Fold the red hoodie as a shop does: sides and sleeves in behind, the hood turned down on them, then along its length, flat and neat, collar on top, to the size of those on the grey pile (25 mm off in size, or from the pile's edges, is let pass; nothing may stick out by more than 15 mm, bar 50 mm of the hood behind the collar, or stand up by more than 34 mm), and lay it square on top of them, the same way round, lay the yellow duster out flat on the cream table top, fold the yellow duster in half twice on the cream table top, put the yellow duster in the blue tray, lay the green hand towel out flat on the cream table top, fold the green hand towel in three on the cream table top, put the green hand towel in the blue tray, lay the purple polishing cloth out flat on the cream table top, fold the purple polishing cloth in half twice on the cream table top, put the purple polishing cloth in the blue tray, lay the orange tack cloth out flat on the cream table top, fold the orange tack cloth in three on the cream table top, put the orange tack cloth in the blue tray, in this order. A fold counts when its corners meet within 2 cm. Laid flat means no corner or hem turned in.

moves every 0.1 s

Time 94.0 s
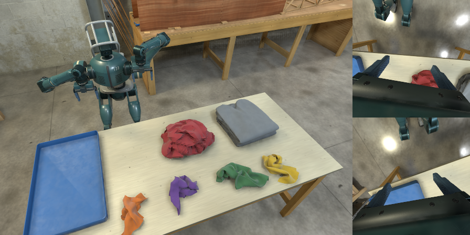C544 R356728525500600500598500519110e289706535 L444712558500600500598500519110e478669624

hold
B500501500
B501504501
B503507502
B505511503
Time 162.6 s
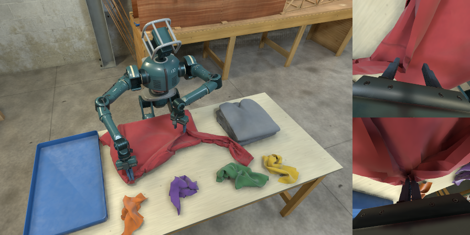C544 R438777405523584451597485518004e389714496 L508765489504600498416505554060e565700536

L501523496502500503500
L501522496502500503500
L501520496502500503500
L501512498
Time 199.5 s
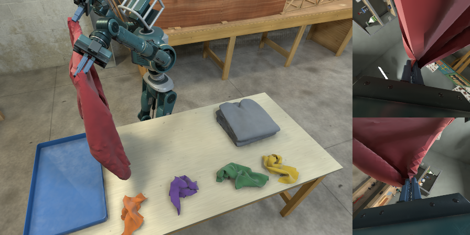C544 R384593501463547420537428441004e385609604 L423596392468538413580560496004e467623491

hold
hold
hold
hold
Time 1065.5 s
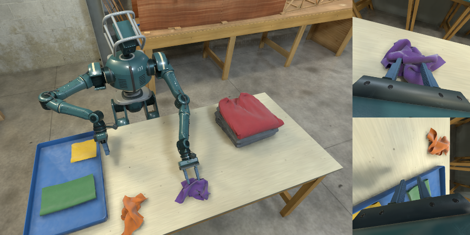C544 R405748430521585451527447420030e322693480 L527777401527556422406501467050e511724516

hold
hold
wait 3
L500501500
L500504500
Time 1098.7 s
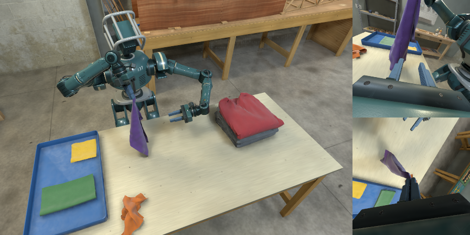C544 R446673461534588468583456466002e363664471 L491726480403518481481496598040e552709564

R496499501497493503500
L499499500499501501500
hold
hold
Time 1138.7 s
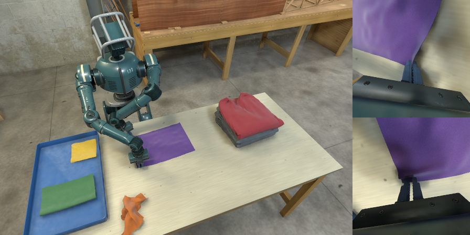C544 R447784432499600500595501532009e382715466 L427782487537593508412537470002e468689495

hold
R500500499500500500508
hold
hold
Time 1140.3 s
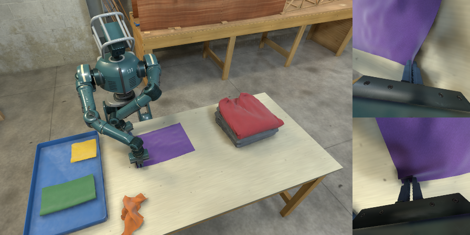C544 R447784432499600500595501532008e382715466 L427782487537593508412537470002e468689495

R500501499
R500501497
R501501496
R501501495
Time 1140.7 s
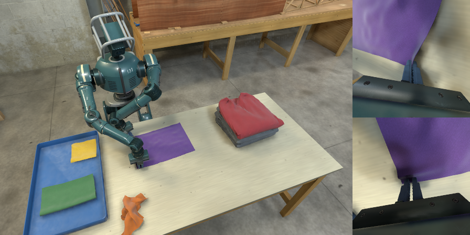C544 R447784431499600500595501532008e383715467 L427782487537593508412537470002e468689495

R501501495
R500502495501500500500
R500501495
R500501495
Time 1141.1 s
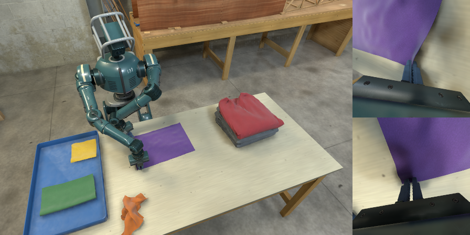C544 R447784429499600501595500532008e385715468 L427782487537593508412537470002e468689495

R501501496
hold
hold
hold
R500492500499500500522
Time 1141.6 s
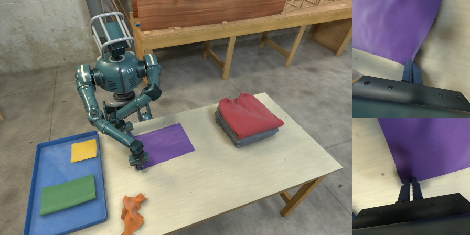C544 R448784428499600501595500532008e387715468 L427782487537593508412537470002e468689495

R500482499
R500478499
R500479499500500499500
R500487499
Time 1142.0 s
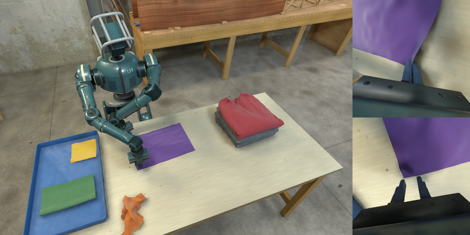C544 R448776428500600500595500532030e384711466 L427782487537593508412537470002e468689495

hold
hold
hold
L500500500501500500520
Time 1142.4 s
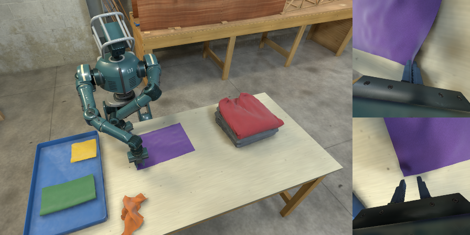C544 R448775427500600500595500532030e383710466 L427782487537593508412537470002e468689495

L500500501501500501500
L499501501
L499501500501499501500
hold
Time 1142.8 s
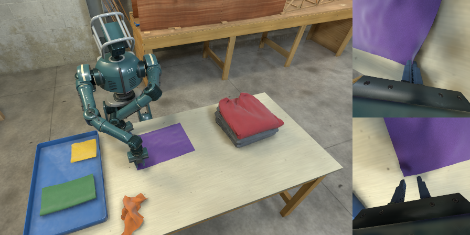C544 R448775427500600500595500532030e383710466 L426782487535593510412536470002e468690495

L500500500501500501500
L495501499499500504500
L490503497498500507500
L488503497498500509500
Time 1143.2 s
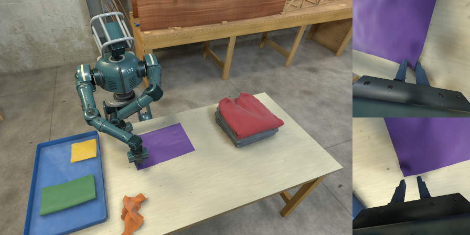C544 R448775427500600500595500532030e384710466 L424783487528596508409529469022e470690496

L488502497497500509500
L488501496497500509500
L488501496497500509500
L488501496497500508500
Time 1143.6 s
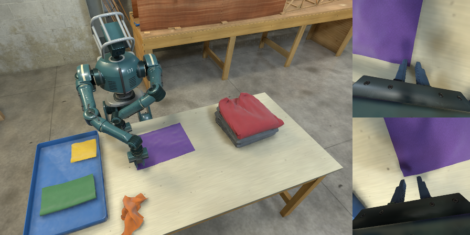C544 R448775427500600500595500532030e383710466 L419783485516599504407517468022e473691496

L489499496497500508508
L494489498498500508500
L500478500498500506500
L503473500498500505500
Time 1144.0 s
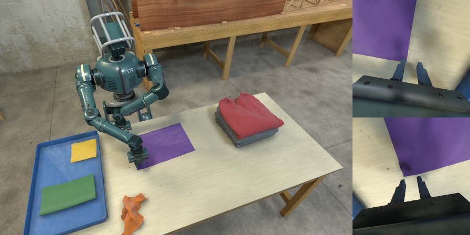C544 R448775427500600500595500532030e383710466 L416777484505600500405504468030e478688497

L503475501499500505500
L502485501
hold
R500500500 L499500500500500500500
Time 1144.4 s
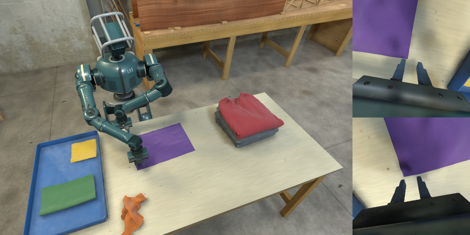C544 R448775427500600500595500532030e383710466 L417771484501600499405501468030e483684499

hold
R500499500500501500510 L502500500500501500510
R497495501500507500500 L515495501500505500500
R495491502500512500500 L529489501500509500500
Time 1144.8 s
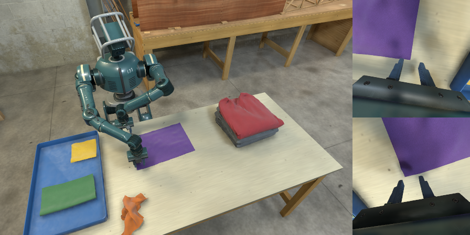C544 R447773428500600500597500525040e383710465 L422770485501600499404500473040e486684500

R494489502500514500500 L535486500500511500500
R494490502500515500500 L535485500501511500500
R493490503500516501500 L535486500501511500500
R493490503501515501500 L535486500500511500500
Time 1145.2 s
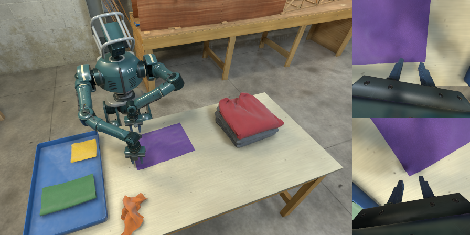C544 R444769429499600500600501502040e378708463 L437763485500600499401500490040e501679507

R494489502501514500500 L534486501500511500500e528489521
R494489501500515500500 L534485500501511500500
R494490502500515500500 L533486500501511499500
R493491502500515500500 L534485501500511499500
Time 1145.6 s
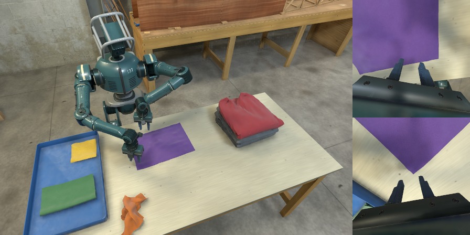C544 R442765430500600500598500482040e374706462 L451758485500600500400500505040e513675517

R493490503500515500500 L533485501500511500500
R493490503500515500500 L533486499501512500500
R496493502500514500500 L532493496501513500500
R497496502500513500500 L531500493500515500500
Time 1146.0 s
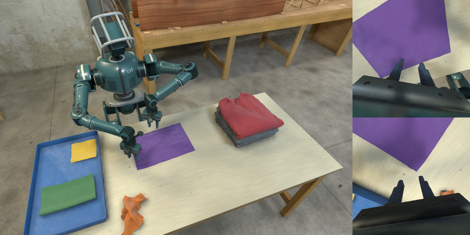C544 R439761431500600500592500460040e370704460 L465752485500600500403500524040e523675528

R498497502500513500500 L530503492500516499500
R498497502500513500500 L530502492500516499500e510502513
R497497502501513500500 L530502492500516500500
R497498503501513500500 L531502491500516500500
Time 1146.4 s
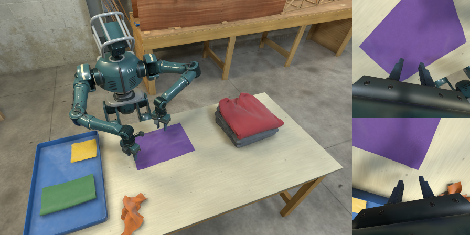C544 R438759432500600500580500440040e369704460 L480753481500600500413500549040e528677535

R497498502500513500500 L530503492500516499500
R497497502500513500500 L530503492500516500500
R498497502500513500500 L530502492500516500500
R499497502500513500500 L531502492499516500500
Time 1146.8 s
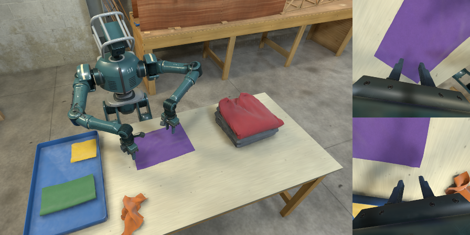C544 R437758433500600500566500425040e367704460 L494754478500600500428500569040e531680540

R498497502500513500500 L531503492499516500500
R498497502500513500500 L531504492500516499500
R498497502500513500500 L530504492500516499500
R498497502500513500500 L530503492500517500500
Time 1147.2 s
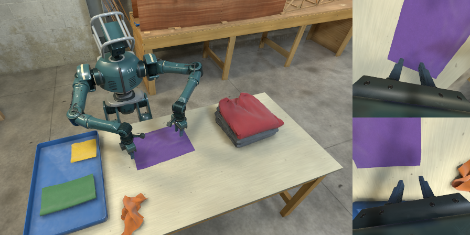C544 R436757434500600500550500413040e366703460 L508756474500600500447500585040e533683543

R498498502500513501500 L530503493500516500500
R498498502500512501500 L527504494500514499500
R499499501500507500500 L517502496500509499500e500499501
hold
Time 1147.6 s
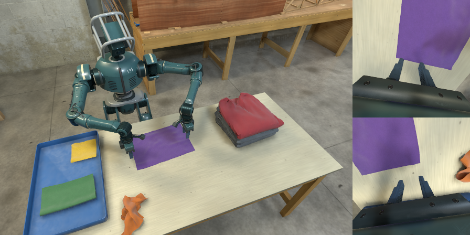C544 R435756434499600500537500407040e365703459 L517757472500600500463500593040e534684544

L500499499500501500500
R500500500500500500500
L500501500
hold
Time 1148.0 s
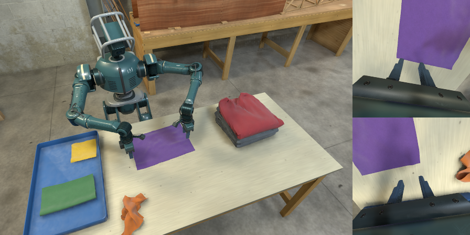C544 R435756434500600500537500407040e365703459 L517757472500600500463500593040e534684543

hold
R505508497501500500500 L505508495
R510517494 L511516490501500500500
R512521493501500500500 L513519488501500501500
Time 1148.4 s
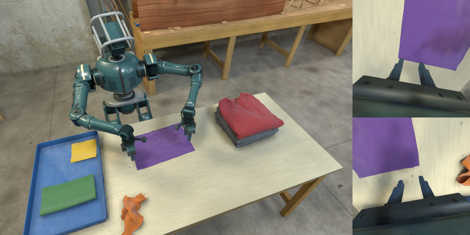C544 R438761432499600501537502407040e368705460 L520762469500600501463499593040e533686541

R512519493501500500500 L513519488501500501500
R512519492501500500500 L513518488501500500500
R512521491501500501500 L512518487501500500500
R512521491501500501500 L512518487
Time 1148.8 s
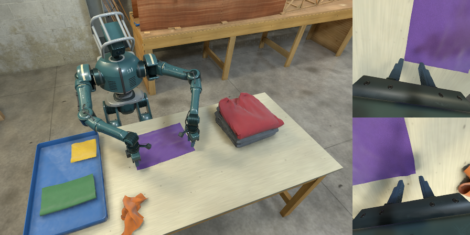C544 R444770429498600504537504407040e378708463 L526770464499600503463497593040e530690535

R511520493501500500500 L511518489501500500500
R507519496 L507518494
R501517498 L502517498
R499517499 L500517500
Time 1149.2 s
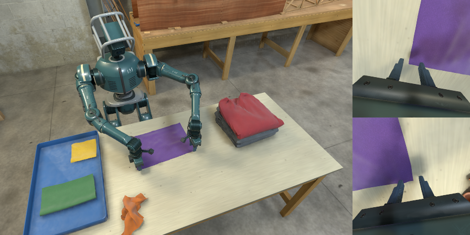C544 R446778427499600504537505407040e385712467 L528778462499600504463496593040e527696530

R500516500 L499516500
R501510500 L500510500
hold
hold
hold
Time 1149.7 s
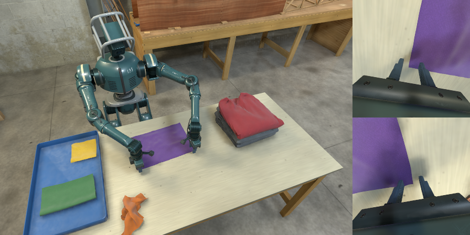C544 R446782427499600504537504407040e386714468 L528781462499600504463496593040e527698529

R500504499 L501505498
R500508499 L502509497
R500507499 L501507498
hold
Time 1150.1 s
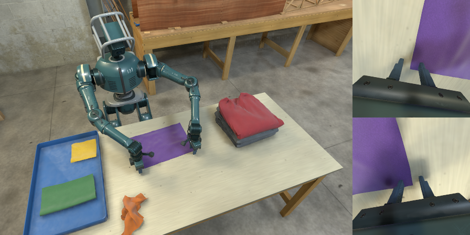C544 R446784427499600504537504407040e387715469 L529784461499600504463496593040e526700528

hold
hold
hold
R500501500 L500501500
R500502500 L500503500
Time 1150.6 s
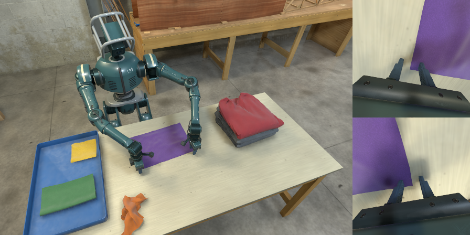C544 R446784427499600504537504407040e387715469 L529784461499600504463496593040e526700528

R500503500 L500503500
R500503500 L500503500
R500503501 L500503501
L500504501
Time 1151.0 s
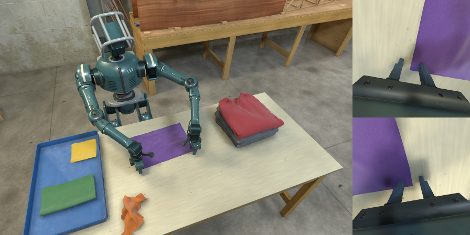C544 R446785427499600504537504407040e388715469 L528785461499600503463497593040e526700528

R500504501
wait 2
R499503501501500500495 L500504501501500501495
R499503502 L499504502
R499504503501500501492 L499504504501500500493
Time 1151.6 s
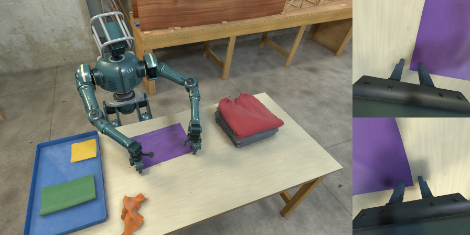C544 R446785427499600504537504407036e387715468 L529785461499600503463497593036e526700528

R499503504 L498504505
R499503504501500500495 L499504504501500501495
R499504504 L499504504
R499503503501500501496 L499504503501500500496
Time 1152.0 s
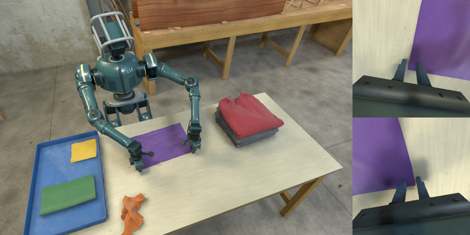C544 R445785428499600504537504407026e386715468 L528785462498600503463496593026e526700529

R498503503 L499504504
R499504503501501500494 L499504503501500500495
R499504503 L499504504
R499504503501500500493 L499504503501500501493
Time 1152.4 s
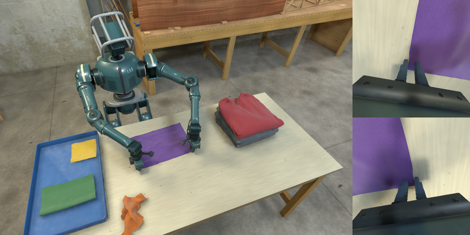C544 R445785429498600505536505407018e385715468 L528785463498600504463495593018e527700529

R498504503 L499504504
R498504504501500501494 L499504504501500500496
L499504504
R499504503 L499504504501500500494
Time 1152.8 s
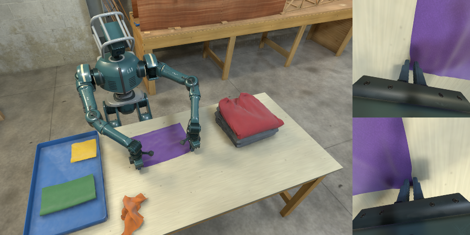C544 R445785430498600505536506407011e384715467 L527785464498600505463495593012e527699530

R498504504501500500500 L500504504501500500494
R498504504501500500495 L500504504
R499504503501500501495 L500504504
hold
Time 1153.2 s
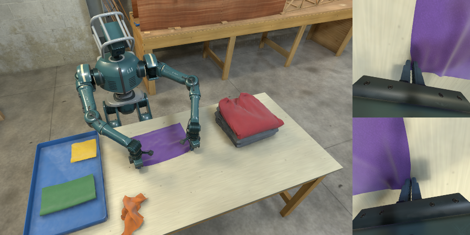C544 R444785431498600506536506407004e383716467 L527785465498600505463494593004e528699531

hold
R499503501
R499504501501500500490
hold
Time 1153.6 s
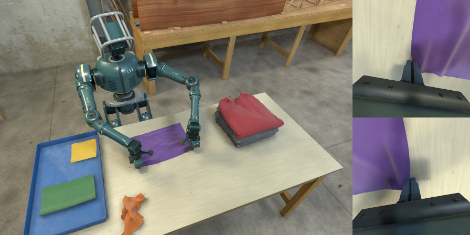C544 R444784431498600506536507407003e383716467 L527785465498600505463494593004e528699531

hold
L500504501501500501500
R500499502 L500500502
R499492502499499500500 L499492503
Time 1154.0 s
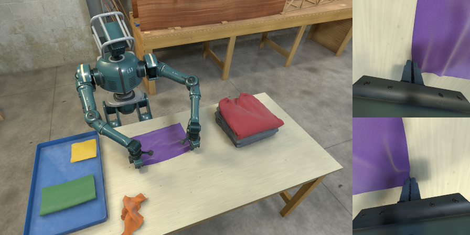C544 R444784431498600507536507407001e383716467 L527784465497600506463493593003e528699531

R499485502 L499485503
R499481502 L500481501
R500485501 L500485501500500499500
L500493500
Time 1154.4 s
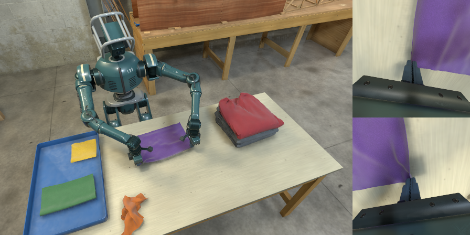C544 R444777432498600506537506407002e380712465 L526777466498600506463494593002e529695533

R500499500 L500499500
hold
hold
hold
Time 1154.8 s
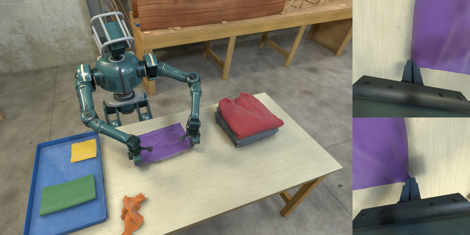C544 R444777432498600506537506407001e380712465 L526777466498600506463494593002e529695533

hold
hold
hold
hold
hold
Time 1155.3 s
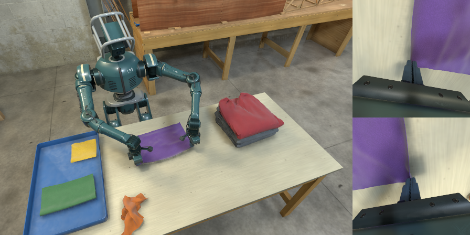C544 R444777432498600506537506407002e380712465 L526777466498600506463494593002e529695533

R498493504 L499493504
R496486508 L497485509
R496482510 L496482511500500501500
R496482511501500500500 L496484511
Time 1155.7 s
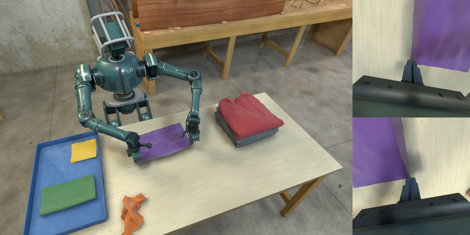C544 R443772435498600505537506407002e375710463 L525772469498600506463494593002e531692537

R495484514500500500500 L495485514498500500500
R493486517497500499500 L494485517496500499500
R492487520496500498500 L493486520496500500500
R492488520496500498500 L493487520496500500500
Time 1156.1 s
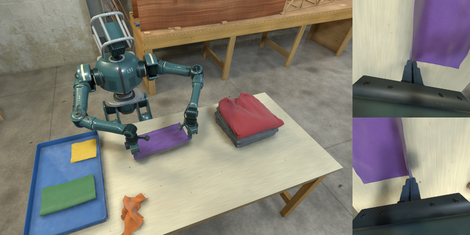C544 R440765442500600502537502407002e367708460 L523765476498600501463498593002e536689547

R493491519497500499500 L493491518496500500500
R494495517497500499500 L493495517497500499500
R493497517497500499500 L494496516497500499500
R493496518497500499500 L494496516496500500500
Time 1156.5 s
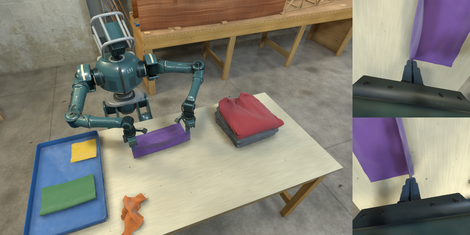C544 R436762450502600496537496407002e360707459 L519762484499600495464504593002e538688558

R493496517497500499500 L494496517496500500500
R494497517496500499500 L494496517497500499500
R494500517496500499500 L493499517497500499500
R494502517496500499500 L493502518496500500500
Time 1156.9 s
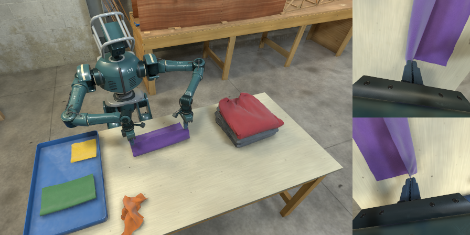C544 R434761458504599490537490408001e356707459 L516761492500599489464510593002e540690567

R493503517496500499500 L494504518495500500500
R493504517496500498500 L494505518496500499500
R494504517496500498500 L493505518496500499500
R494504518496500499500 L493505518496500499500
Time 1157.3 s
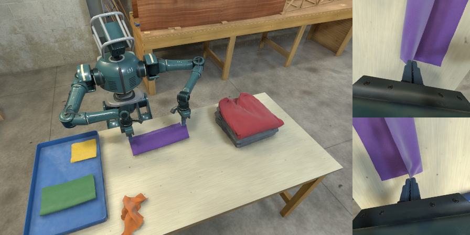C544 R430763466507598484536483408001e353708459 L513762500502598482464517592002e540692578

R493508519496500499500 L494508519495500499500
R493512519496500498500 L494511519495500499500
R493514520495500498500 L493513519495500499500
R493514519495500498500 L493514519494501499500
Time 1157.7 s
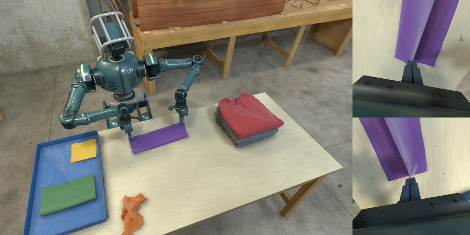C544 R427767474509597477536475410001e352711460 L510767508503597474464525590002e538695589

R494515515496500498500 L494515516495501500500
R495515511496500499500 L495515511496500500500
R496515508496500499500 L495515509497500500500
R497514508497500499500 L496514509497500500500
